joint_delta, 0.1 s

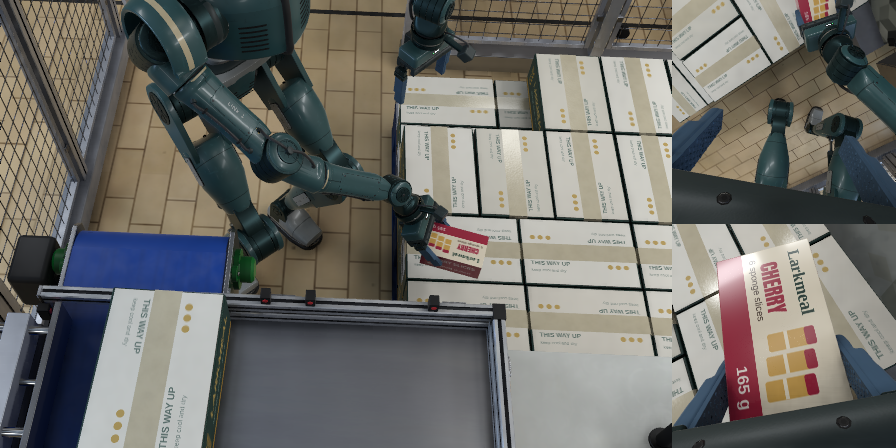R joints 53 -12 -106 38 -148 30 60, 536 124 570, 53 31 -79, 50 -87 0, 87. L joints 104 50 -91 123 -77 93 -107, 364 171 950, 0 0 -100, 0 -100 0, 110. Torso joints 311. Camera 1032 -725 2164, -37 38 -85, 68 73 2

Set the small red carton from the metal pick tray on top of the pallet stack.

R506509501521494510509492 L505499502498505503500500 T474
